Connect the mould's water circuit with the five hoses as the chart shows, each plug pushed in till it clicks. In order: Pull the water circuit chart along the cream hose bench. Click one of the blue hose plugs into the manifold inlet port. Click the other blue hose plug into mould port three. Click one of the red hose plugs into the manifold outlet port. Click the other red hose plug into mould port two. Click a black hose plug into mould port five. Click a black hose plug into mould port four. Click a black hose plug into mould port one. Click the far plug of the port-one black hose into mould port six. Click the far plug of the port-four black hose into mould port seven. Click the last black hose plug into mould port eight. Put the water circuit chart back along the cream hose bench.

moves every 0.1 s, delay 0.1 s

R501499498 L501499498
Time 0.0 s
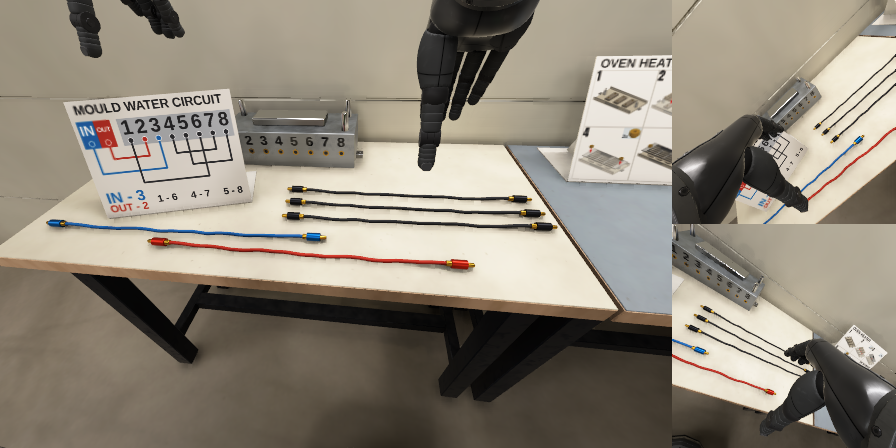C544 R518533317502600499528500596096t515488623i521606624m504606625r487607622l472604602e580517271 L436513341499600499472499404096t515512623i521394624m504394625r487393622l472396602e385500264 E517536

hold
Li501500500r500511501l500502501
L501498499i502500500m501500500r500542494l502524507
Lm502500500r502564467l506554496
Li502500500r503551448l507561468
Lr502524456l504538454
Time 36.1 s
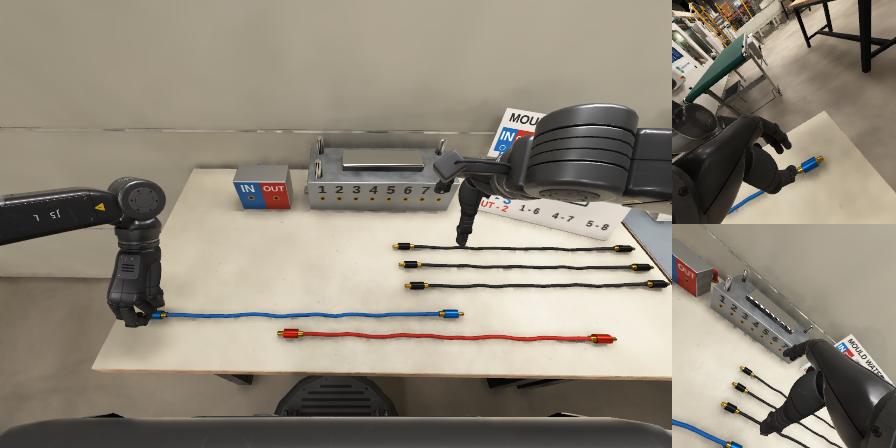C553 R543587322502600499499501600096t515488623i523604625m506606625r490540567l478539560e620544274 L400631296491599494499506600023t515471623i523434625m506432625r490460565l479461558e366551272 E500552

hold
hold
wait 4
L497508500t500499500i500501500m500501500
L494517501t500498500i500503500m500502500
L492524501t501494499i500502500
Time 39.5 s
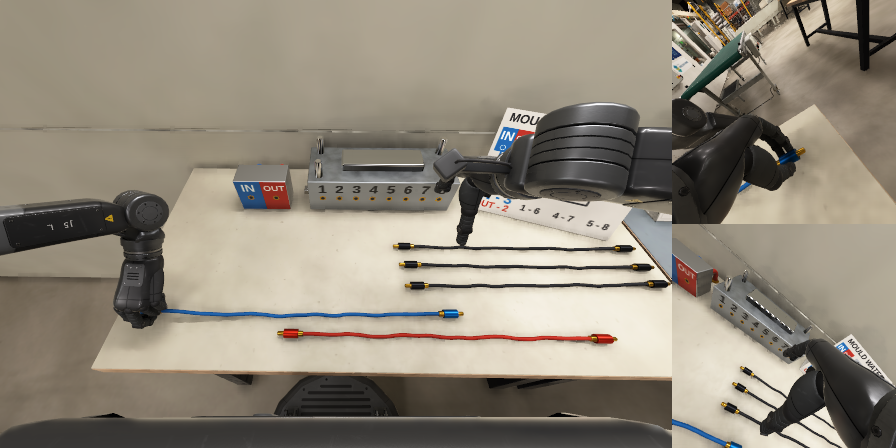C553 R543587321502600499499501600096t515488623i523604625m506606625r490540567l478539560e621544274 L396639296491599494500506600012t516467624i524440625m506440625r490460558l479460552e367553273 E500552

L502489499i498512496r499499499l500499499
hold
Lt503474490i498512496r500498499l500499499
hold
hold
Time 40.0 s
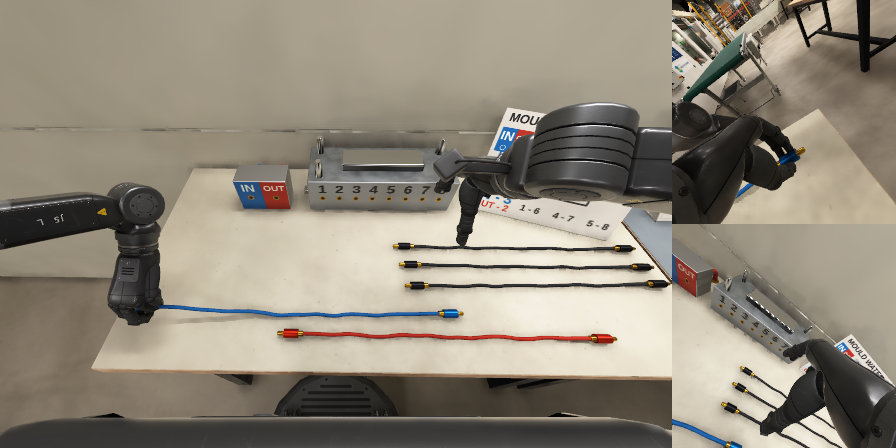C553 R543587321502600499499501600096t515488623i523604625m506606625r490540567l478539560e621544274 L397635296491599494499506600013t516468624i523440625m505440625r490458556l478458551e366551272 E500552

R494503503501498501500t500504501i500499500m500498500 L503499503500503500500
R486507507501495503500t500506501i500495500m500495500 L506499507501506499500
R474515513502491505500t500507501i500496500m500495500 L510499513503510498500
R465521518504489507500t500506500i501497499m500493500 L512499518504514496500t502475490m500511495r499499500
R457526521505487509500t500505500i501497498 L514499522504517495500
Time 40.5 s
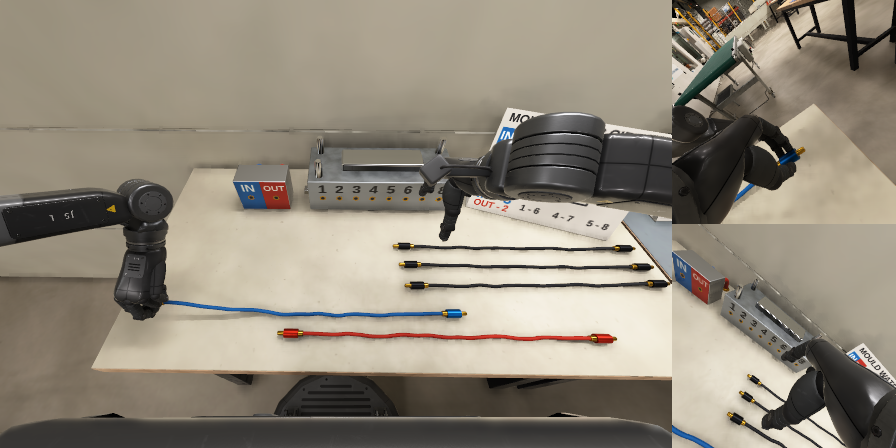C553 R536591325497600502490498599088t515495624i523596627m506601625r490540567l478539560e619546278 L400635300492600497510503599013t516468624i523440625m505440625r490457556l478458551e368551275 E500552

R455527522505485510500t500505500i501496498m500493500 L515499523504518496500
R454527523505485510500t500506500i500494499m500495500 L515499522504517496500e513495518
R454527523505485510500t500508500m500493500 L515498522505518496500
R453527523505485510500t500506500i500494500m500490500 L515498522505518495500
R454527523505485510500t500507500i500493500m500493500e476522520 L516498522505518495500
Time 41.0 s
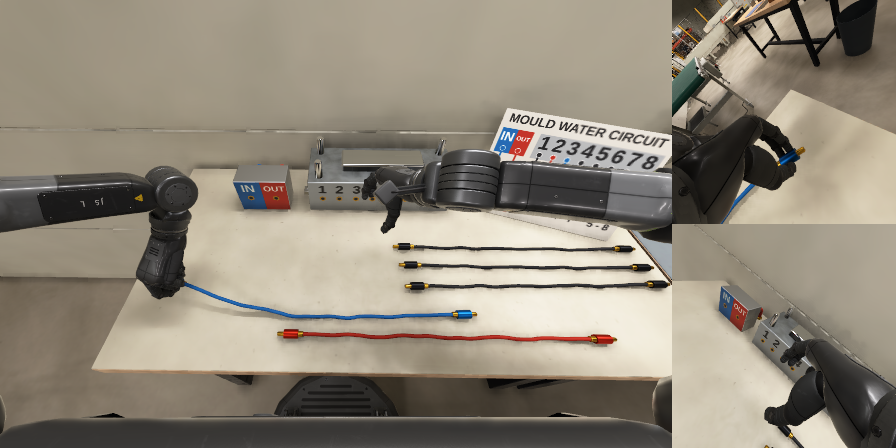C553 R512605337480598506467488593071t515504624i524589625m506591625r490540567l478539560e609557289 L407635312500600506540495592013t516468624i523440625m506440625r490457556l478458551e373550283 E500552

R454527523505485510500i500495500m500491500 L515498522504518495500
R454527523505485510500t500507500i500493500m500493500 L515498523505518496500
R453527523505485510500t500510500m500490500 L515499523505518496500
R456526522505486510500t500511500i500493500m500494500 L515499523505518495500
R462523519505488509500t500509500i500495500m500495500 L515499523504518495500
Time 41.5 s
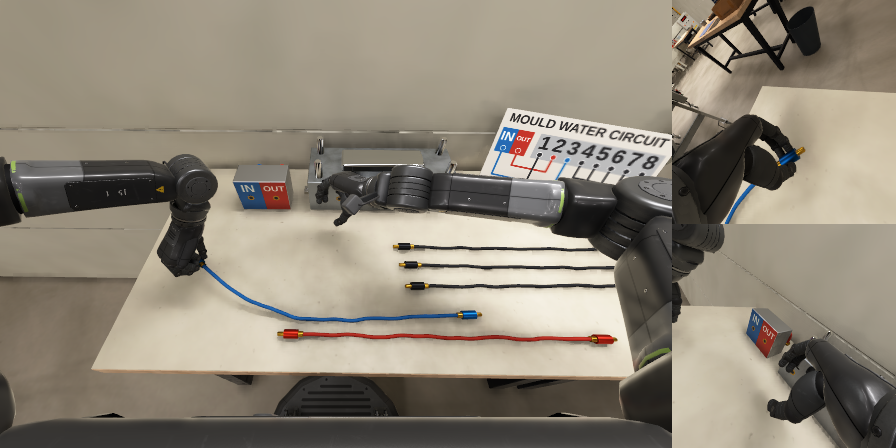C553 R488619349463593505446474580048t515515624i524579625m506578625r490540567l478539560e595568299 L415635324511599511565484574013t516468624i523440625m506440625r490457556l478458551e379549289 E500552

R470517515504490507500t500503500i500495500m500495500 L515499523504518495500
R482510509503494505500t500502500i500495500 L515498522505518496500
R492503504t500504499i500497499m500498499r500500499 L515498522505518496500
Rt501516497i499492499m500493498r500500497l501501498 L515498522505518496500
Rt500502500i500499500m500499500r500500499l501500500 L516498522505518495500
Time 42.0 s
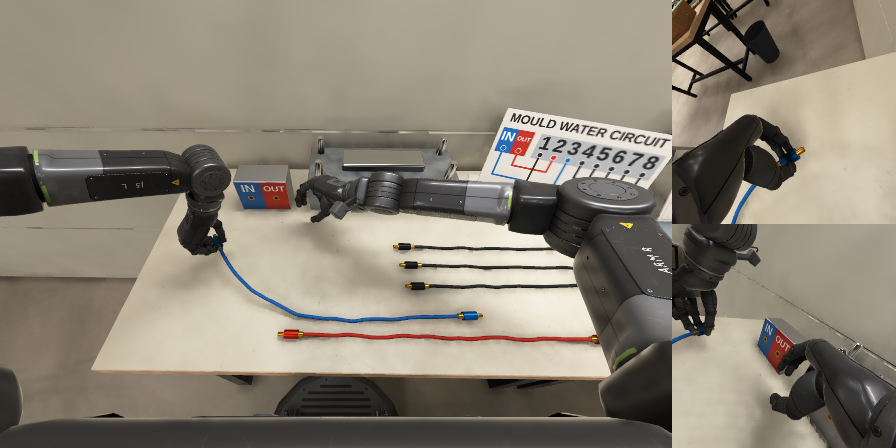C553 R476625354455589505440466572033t515523624i524572625m506572625r490540566l478539560e584572304 L423635336523596513583474548013t516468624i523440625m506440625r490457556l478458551e383549293 E500552

R501499499500500500500t501509498i499494499m500494499r500501498l500500499 L516498523505518495500t501475490
Rt499492502i501503501m500503502r500500501l500500501 L515499523504517496500
Rm500503501l500500501 L515499523504517496500e510498508
L514499523505517496500
Ri500501500 L512499524505515496500
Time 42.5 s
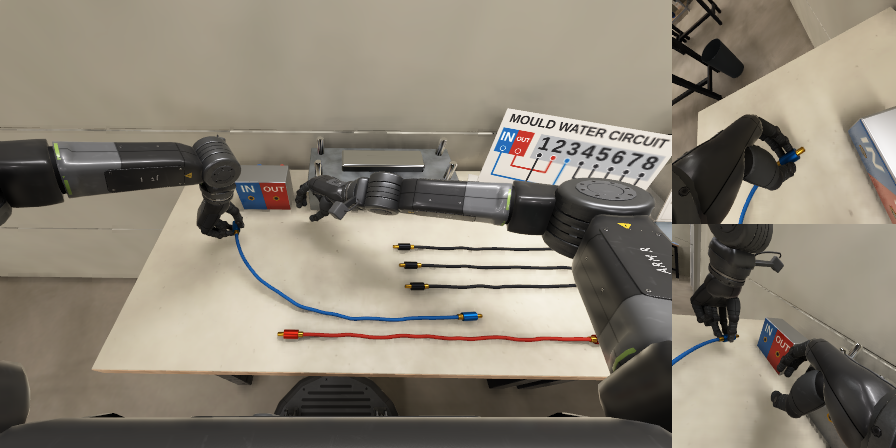C553 R476626354455589505440466572031t515524624i524571625m506571625r490540565l479539559e584573304 L431635349534593511591464519013t516468624i523440625m506440625r490457556l478458551e387550296 E500552

R501500499 L509501523503512497500
L505501523502509497500
L502501522502507498500
L501501516502504499500
L501501511
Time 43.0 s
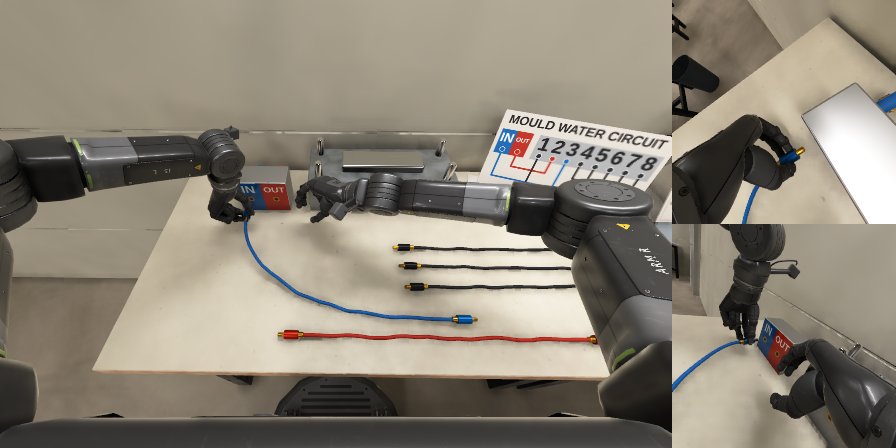C553 R476626354455589505440466572033t514523625i524571625m506572625r490540566l479539560e583573304 L434636361541591508591459500013t516468624i523440625m506440625r490457556l478458551e391552299 E500552

L501500505501501500500
hold
hold
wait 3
R501499498 L500498498
hold
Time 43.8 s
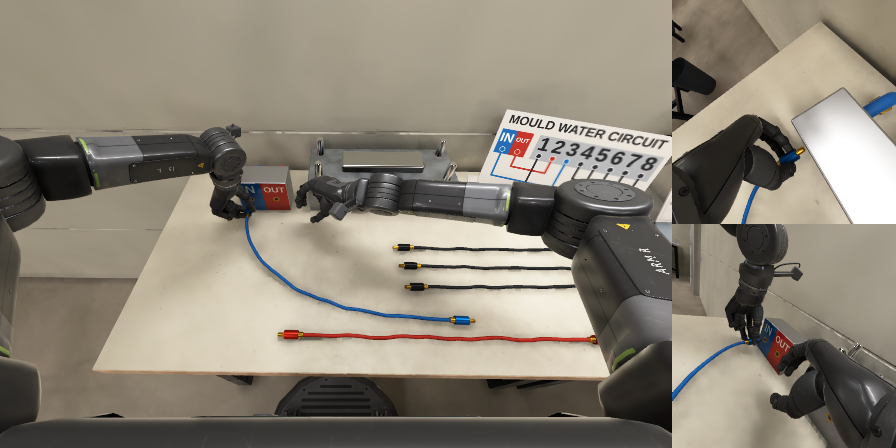C553 R476626354455589505440466572033t514523625i524571625m506572625r490540566l479539560e583573304 L435637363541591509591459499013t516468624i523440625m506440625r490457556l478458551e393552300 E500552

Lt500476490
hold
L501499499
hold
Lt501475490i498513495
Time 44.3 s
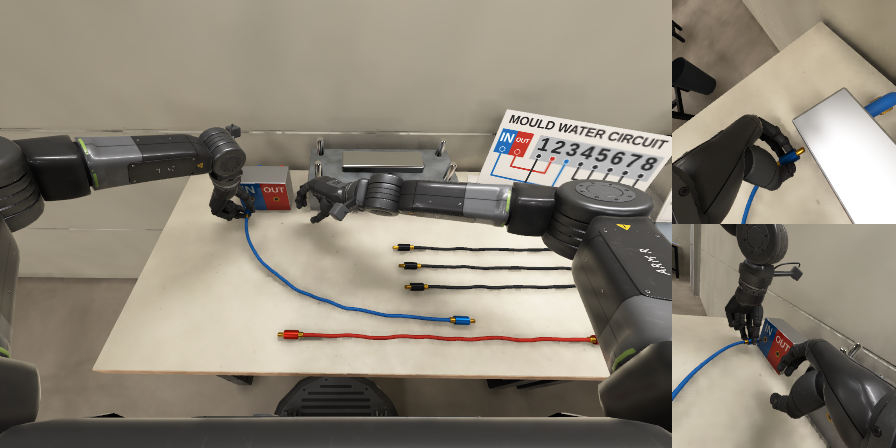C553 R476626354455589505440466572033t514523625i524571625m506572625r490540566l479539560e584573304 L434637363541591509591459499013t516468624i523440625m506440625r490457556l478458551e392552300 E500552

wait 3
L500498502
L500498505
L500498507t501474489m500512494
L500498508
L500498507
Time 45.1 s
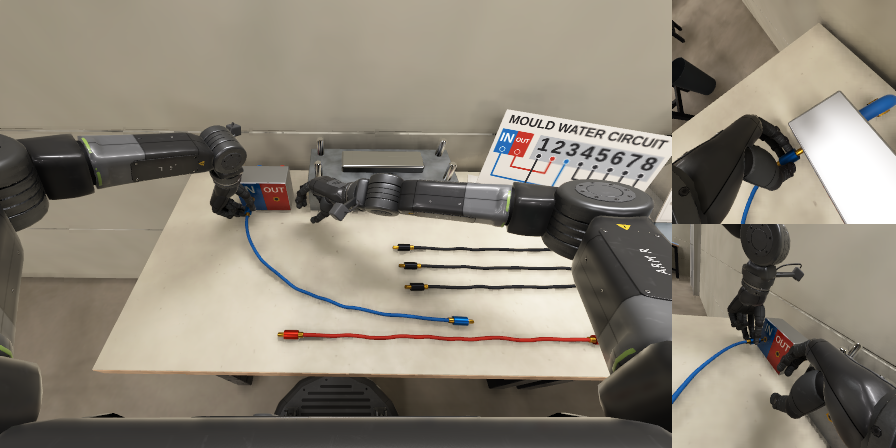C553 R476626354455589505440466572033t514523625i524571625m506572625r490540566l479539560e584573304 L434637364541591509591459499013t516468624i523440625m506440625r490457556l478458551e393553301 E500552

L500498505
L500498503
L499498503
L499498502500500500500
hold
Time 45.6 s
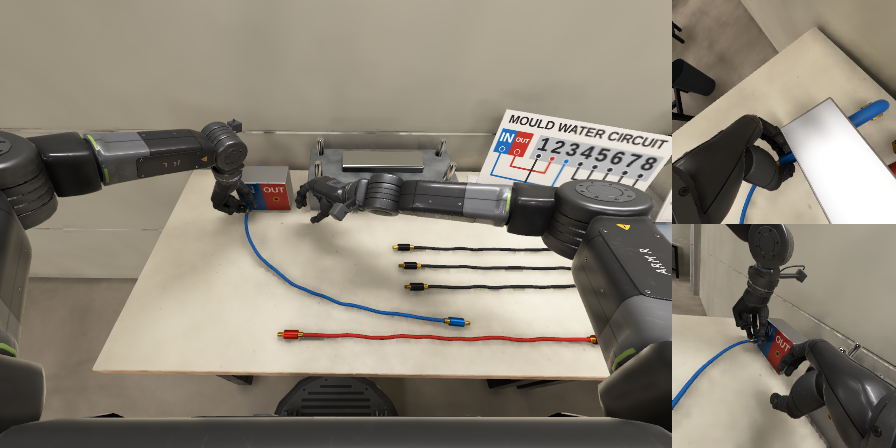C553 R476626354455589505440466572033t514523625i524571625m506572625r490540566l479539560e583573304 L434637367541591508591459499013t514467624i523440625m507440625r490457556l478458551e395553302 E500552

Lt504473489m499513494
hold
hold
L501498502
Lt506469486i498515494m499516492
L501498503t507463481i497519492m498519490
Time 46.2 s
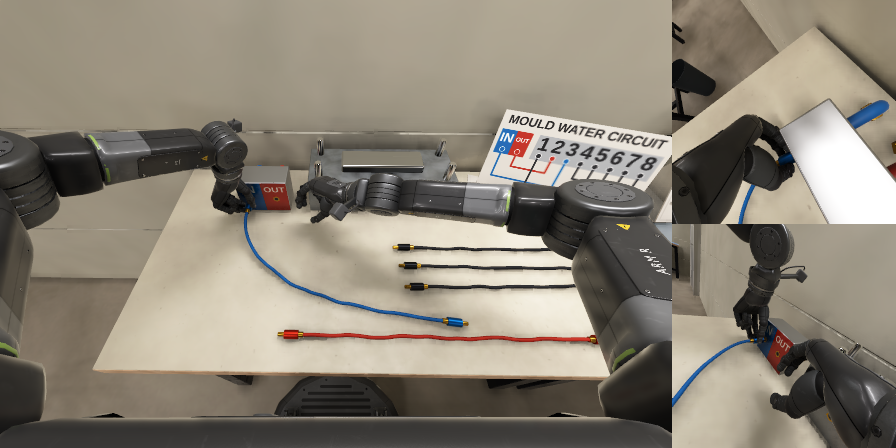C553 R476626354455589505440466572033t514523625i524571625m506572625r490540566l479539560e583573304 L434637368541591508591459499013t514467624i523440625m507439625r490457556l478458551e395553302 E500552

L501498504t507462480i497520491m498520489
L500498506t507460479i498521491m500521489
L499499507m502520490
R500499499 L500498511
L501497513
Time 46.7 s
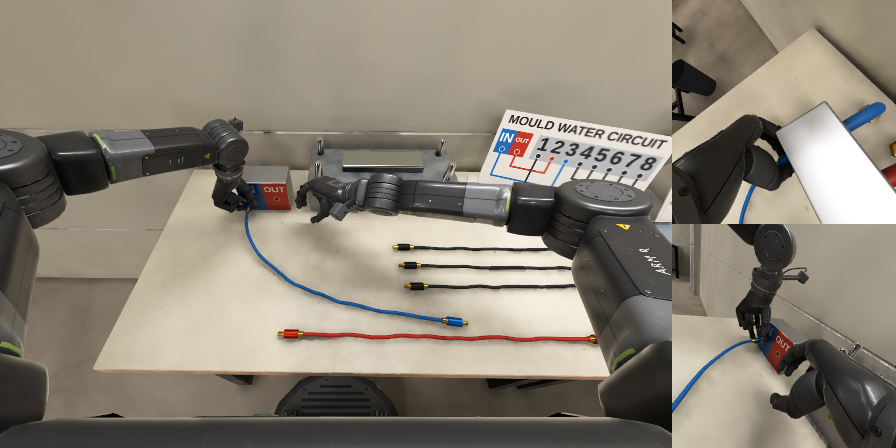C553 R476626354455589505440466572033t514523625i524571625m506572625r490540566l479539560e583573305 L434637370541591507591459499011t512468624i528442625m507441625r490457556l478458551e397554304 E500552

L502497513t508459478i492517492m497520489
L502497511
L502497505
L501498498t512460479i497520491
L502498497
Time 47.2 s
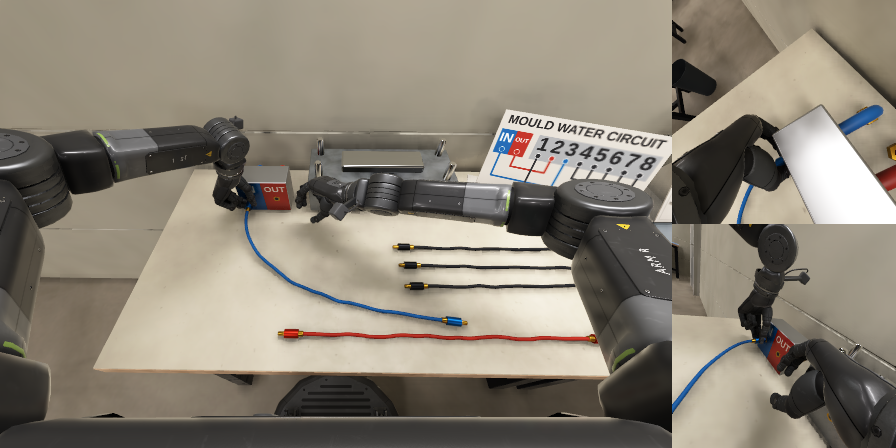C553 R476626354455589505440466572033t514523625i524571625m506572625r490540566l479539560e583573305 L434637370541591508591459500011t508467623i521442625m509441625r490457556l478458551e398554304 E500552

hold
L502498498
hold
hold
Lt507470488i502517493m498515493
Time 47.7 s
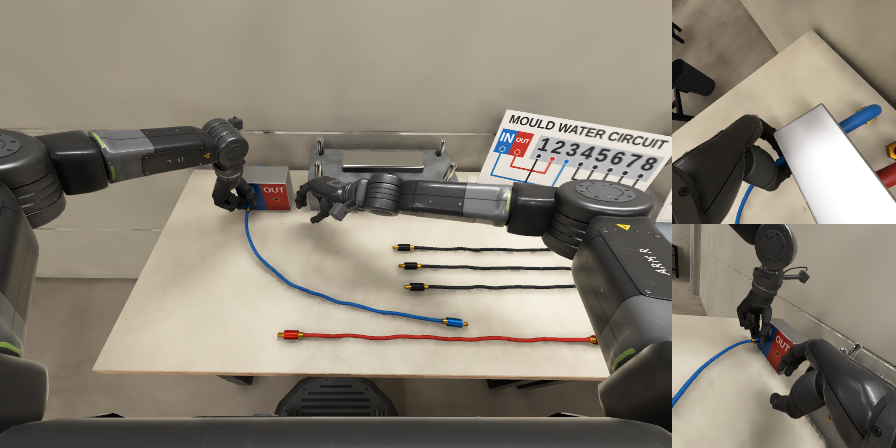C553 R476626354455589505440466572033t514523625i524571625m506572625r490540566l479539560e584573304 L434636370541591508591459499012t509468623i518441625m508441625r490457556l478458551e397553303 E500552

Lt502491498i501505499m499505499
Lt500501500i499499500m500499500
Lt499501500i498499500
Lt500501499i498498499m500498499
hold
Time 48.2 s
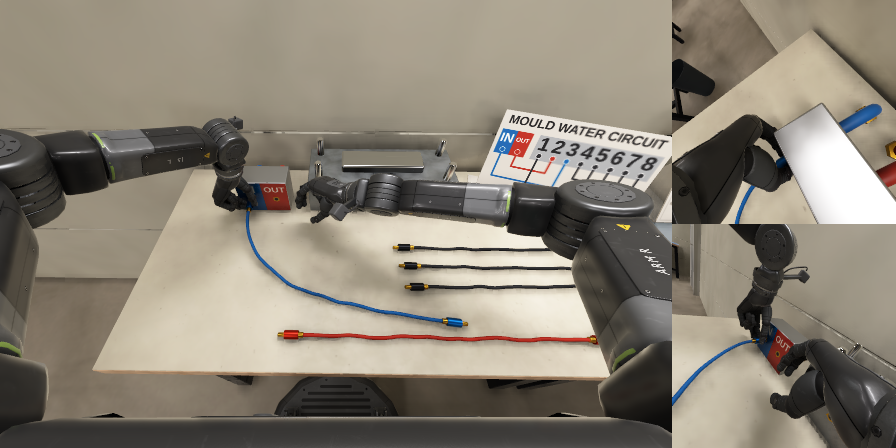C553 R476626354455589505440466572033t514523625i524571625m506572625r490540566l479539560e584573304 L434636370541591508591459499016t509470624i519439625m508439625r490457556l478458551e397553303 E500552

L500499498500499500500t500503499i499497500m501497500
L500499495499497502500t503505500i501494500m500495500r500502503l500501504
L501498492498493503500t504504501i503495501r500501503l500501503
L502498488496489505500t505501501m499497500r500502506l501502506
L503498484495485507500r500501503l500500503
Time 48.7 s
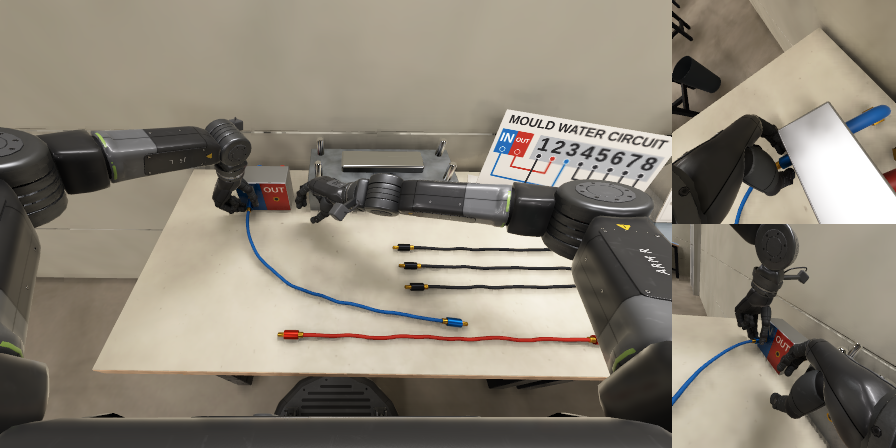C553 R476626354455589505440466572033t514523625i524571625m506572625r490540566l479539560e584573304 L434636368538592509592461506027t512475624i521434625m507433625r490458559l478459554e397553303 E500552

L503498483494483508500i502499500r500500502l500499503
L503498484495484508500r500500502l500500502
L502498490497490505500
Lt501500500i501500500r500500502
Lr500500502l501500501
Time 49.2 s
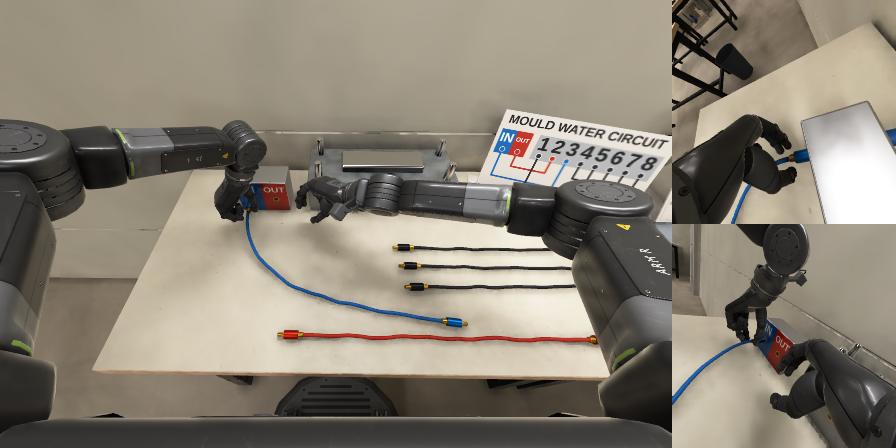C553 R476626354455589505440466572033t514523625i524571625m506572625r490540566l479539560e583573304 L434636361526596510592473530026t514474624i523433625m506433625r490459563l478460558e402553306 E500552

Lr500500502l501500501
L500499499r500501502l501501501
Lt500496500i500505500m500505500
hold
Lt500496500i500505500m500505500
Lt500496500i500505500m500505500
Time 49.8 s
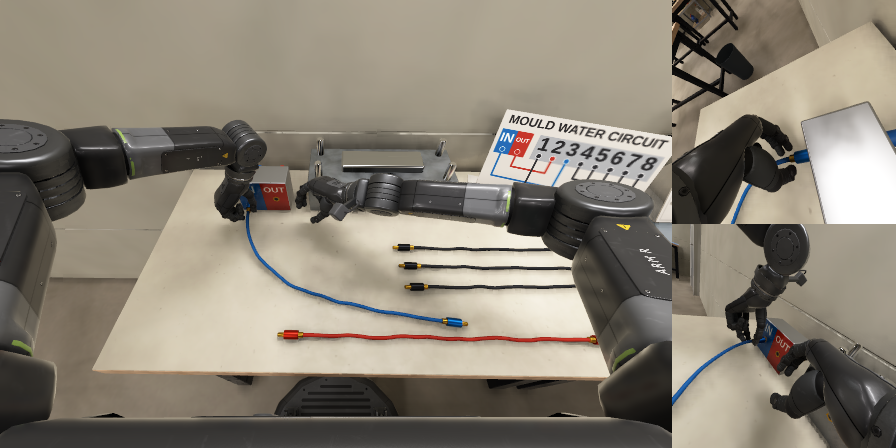C553 R476626354455589505440466572033t514523625i524571625m506572625r490540566l479539560e583573304 L434636361526596509592473529019t515471624i524437625m506437625r490460566l479461559e402553306 E500552

Li500505500m500505500
Lt500497500i500506500m500505500
Lt500496500i500506500m500505500
Lt500501500i500506500m500506500
Li500506500m500506500
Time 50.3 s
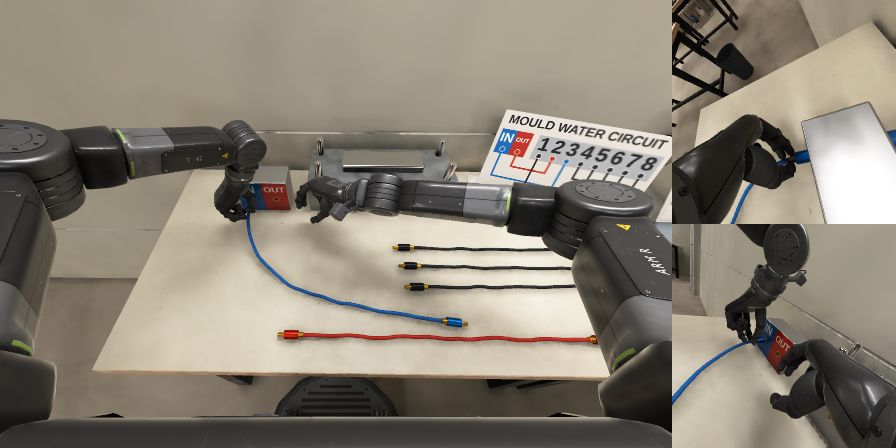C553 R476626354455589505440466572033t514523625i524571625m506572625r490540566l479539560e584573304 L434636361526596509592473529009t515468625i524445626m507442626r490460566l479461559e402553306 E500552

Li500501500m500507499
Li499500499m500508499
Lt500498500i499501499m499504499
Lt502481494i497512495m498510494r500500499l500500499
Lt504465486i495519492m498517489r500500497l500500497
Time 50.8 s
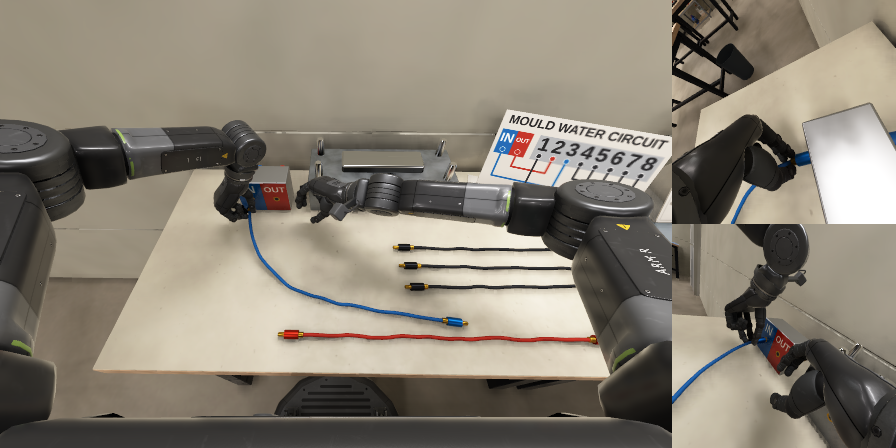C553 R476626354455589505440466572033t514523625i524571625m506572625r490540566l479539560e584573304 L434636361525596509592473529007t515470625i523449626m507447627r490460566l479461559e402553306 E500552

Lt506456477i493523488m498522485l501500497
Lm499521486r500500497
L502499501t506460480i493520490m499520488r500500497l501499497
L501499502t505461481
L501499504t505460480r500500497
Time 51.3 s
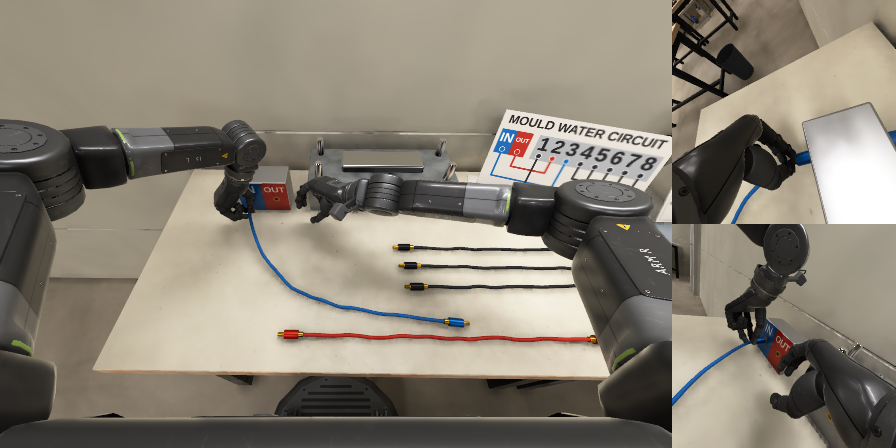C553 R476626354455589505440466572033t514523625i524571625m506572625r490540566l479539560e583573304 L434636361526596509592473529004t515468624i524450626m506448626r490460561l479460555e402553306 E500552

L501499506t506459480i492522489m498521487r500499497l500500498
L501499508t506458479i492523488m498522486
L501499510t505460480i492522489m498521487r500499498l500499498
L501499512t504464484i493519491m498519489r500499499
L501499513t504469488i494517493m498517491
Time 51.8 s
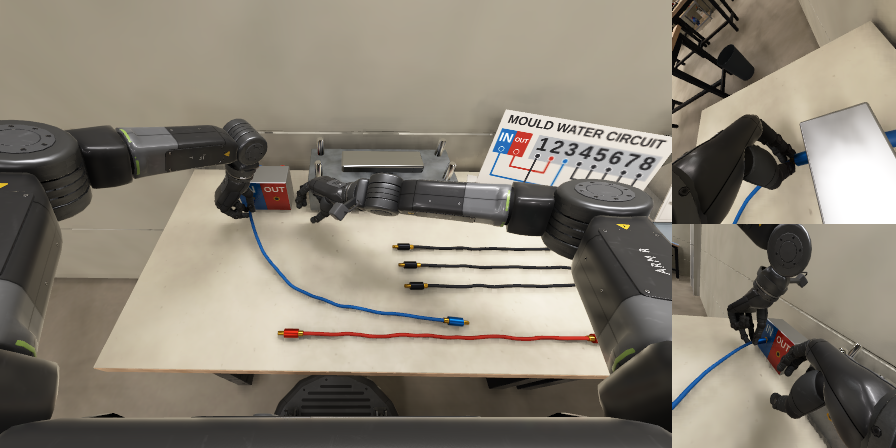C553 R476626355455589505440466572033t514523625i524571625m506572625r490540566l479539560e583573306 L434636363525596508592473529003t515467624i525450626m506448626r490459558l479460552e403554308 E500552

L501499514t503474491i495514494m499515492r500499500l500500501
Lt502479494i496512496m499512494r500499501
Lt502484496i498508497m500510495r500500502l500500502
Lt503489497i499506498m501508496r500501503l500501502
L502498509t503487497m498509496l501501503
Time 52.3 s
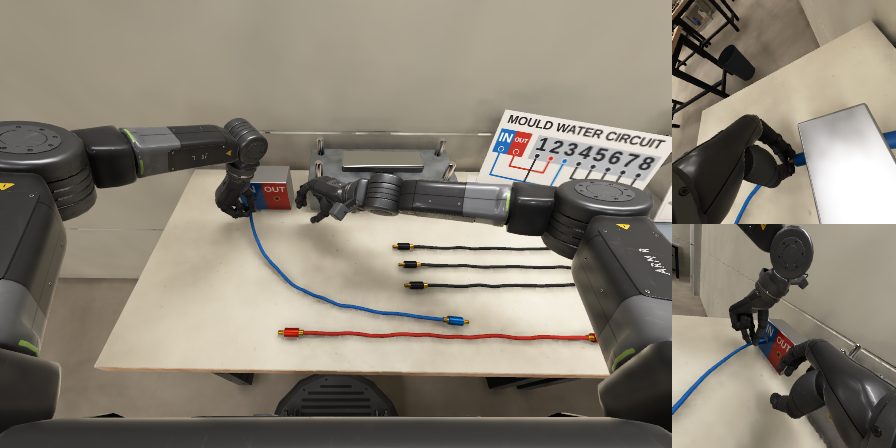C553 R476626355455589505440465572033t514523625i524571625m506572625r490540566l479539560e583573306 L434637364525596507592474530004t513468625i524450626m508448627r490458559l478459553e405554309 E500552

L502499504t503486496i498508497r500500502
L502499503
L502499503t503484495i497509496m499511494
Lt504482494
hold
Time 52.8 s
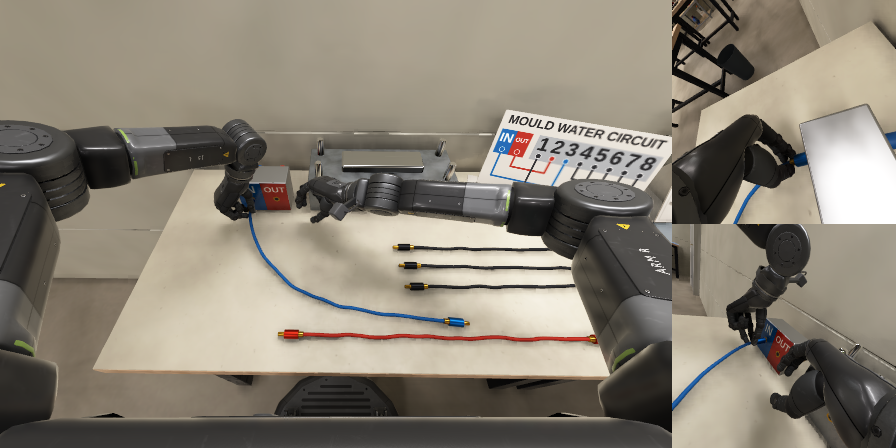C553 R476626354455589505440466572033t514523625i524571625m506572625r490540566l479539560e584573305 L434636362525596508592473530004t513468625i524451625m508448627r490459562l479460556e403553307 E500552

Lt503480494i497510496m497512494l500500499
Lm497511494
Lt503486496i498504498m498505496r500501501l500500501
Lt503494499i500493501m500496498r500500502
Lt502499499i500489500m500492498
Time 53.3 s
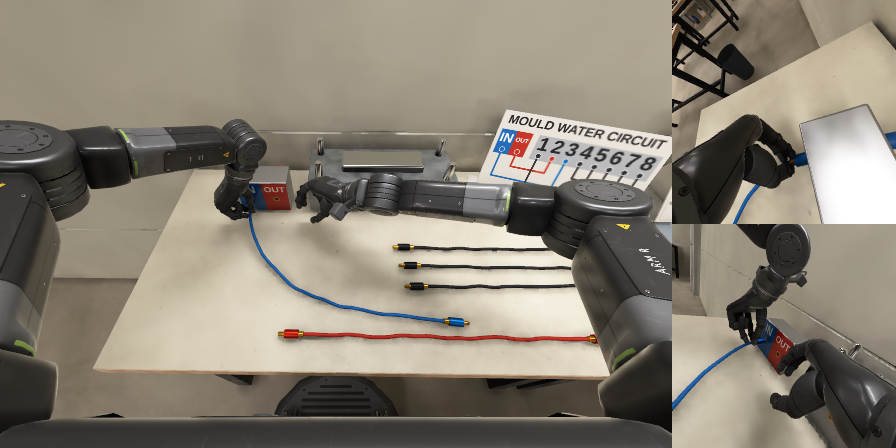C553 R476626354455589505440466572033t514523625i524571625m506572625r490540566l479539560e583573305 L434636363526596509592473530005t512468625i524450626m506447627r490459562l479460556e403553307 E500552

Lt503500500i501487501m500493498r500500502l500500502
Lt503501500i500492499m500494499r499500502
Lt503500500i499497499m500498500l500500502
Li499501499r500500502
Lt503504499i500498500m500497500r500501501
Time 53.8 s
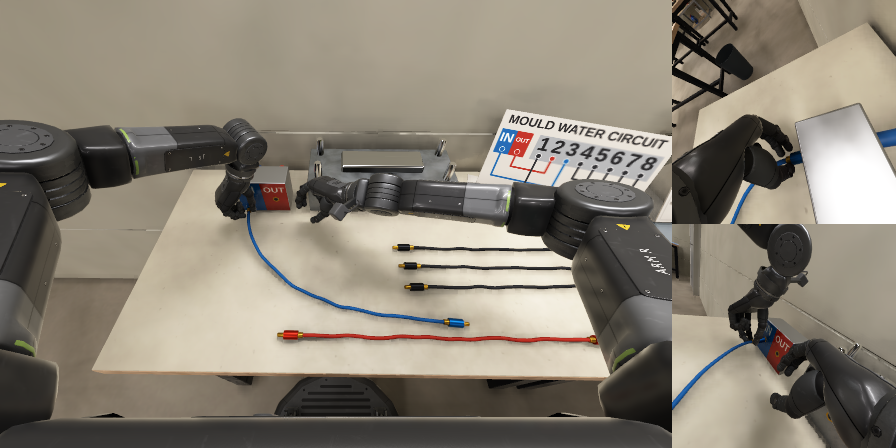C553 R476626354455589505440466572033t514523625i524571625m506572625r490540566l479539560e583573304 L434636363526596509592473529015t514468624i524437625m506438625r490459565l479460559e403553306 E500552

Lt503508499i500495500m500494500l500501501
hold
Lt502506500
L501498499t499501500
L501495499t498499501
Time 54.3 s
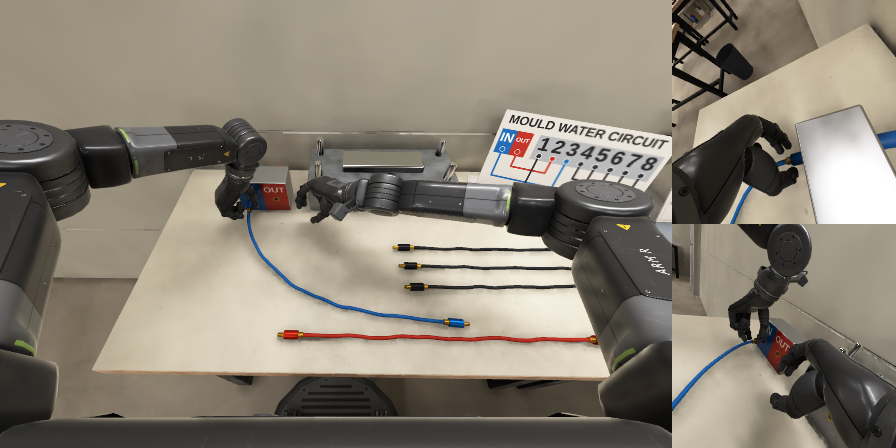C553 R476626354455589505440466572033t514523625i524571625m506572625r490540566l479539560e584573304 L434636363526596509592473529029t517476624i524433625m506432625r490460566l478461560e403553306 E500552

L501489500
L500481501
L500477501
L500484500
hold
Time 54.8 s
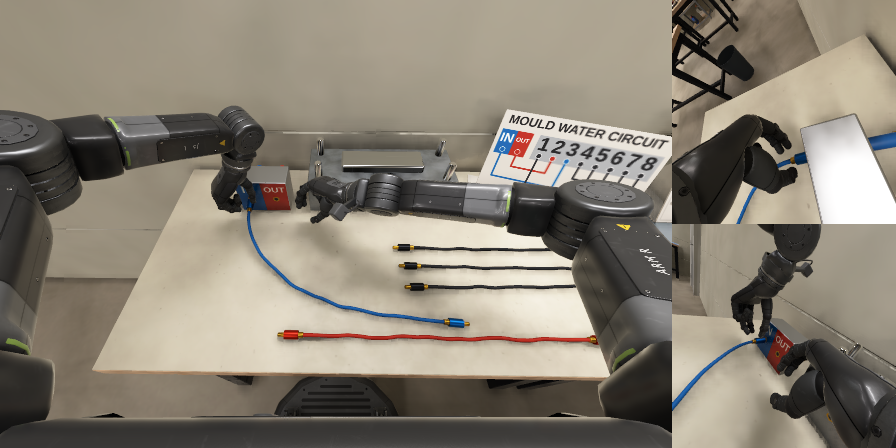C553 R476626354455589505440466572033t514523625i524571625m506572625r490540566l479539560e584573304 L434629364526596509592473529027t515475625i524432625m506432625r490460566l478461560e402550306 E500552

hold
L502504495t500499500
L503509492e502502502
L503511492
L502510495
L501509497
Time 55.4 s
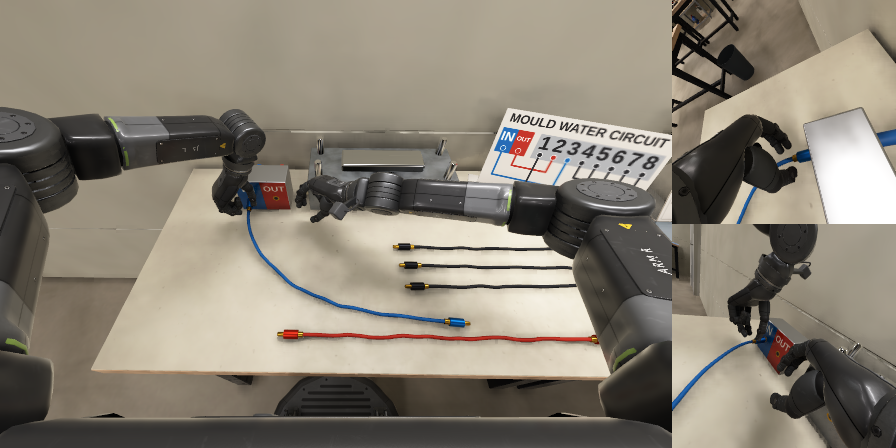C553 R476626354455589505440466572033t514523625i524571625m506572625r490540566l479539560e584573304 L435631362526596509592473529026t515474624i524432625m506432625r490460566l478461560e402549306 E500552

L500509498
L500505499
hold
hold
hold
